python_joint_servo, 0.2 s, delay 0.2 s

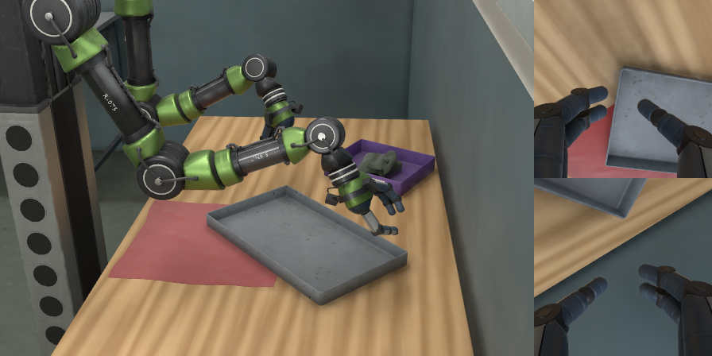R joints -3 21 89 -20 -83 -63, 726 -184 159, 65 33 -69, 6 88 48, 34, tips 0 -26 145, 12 25 146, -12 25 146. L joints 2 -9 127 25 -86 144, 435 184 128, 0 0 -100, 77 -64 0, 33, tips 0 25 145, 12 -25 146, -12 -25 146. Torso joints 658. Base. Camera 701 -1512 877, -16 89 -43, 99 16 -3
right.servo_j([-0.049, 0.367, 1.559, -0.343, -1.443, -1.103])
right.gripper.move(0.034)
right.move_thumb(0.000, -0.026, 0.145)
right.move_index(0.012, 0.025, 0.146)
right.move_middle(-0.012, 0.025, 0.146)
left.servo_j([0.027, -0.161, 2.223, 0.439, -1.503, 2.511])
left.gripper.move(0.033)
left.move_thumb(0.000, 0.025, 0.145)
left.move_index(0.012, -0.025, 0.146)
left.move_middle(-0.012, -0.025, 0.146)
torso.move(0.658)
base.move(0.000, 0.000, 0.000)

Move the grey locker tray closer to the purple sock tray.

right.servo_j([-0.109, 0.440, 1.445, -0.459, -1.429, -1.780])
right.move_thumb(0.000, -0.027, 0.146)
left.servo_j([-0.105, -0.284, 2.320, 0.391, -1.443, 2.579])
left.gripper.move(0.034)
left.move_thumb(0.000, 0.026, 0.146)
left.move_index(0.012, -0.025, 0.147)
left.move_middle(-0.012, -0.025, 0.147)
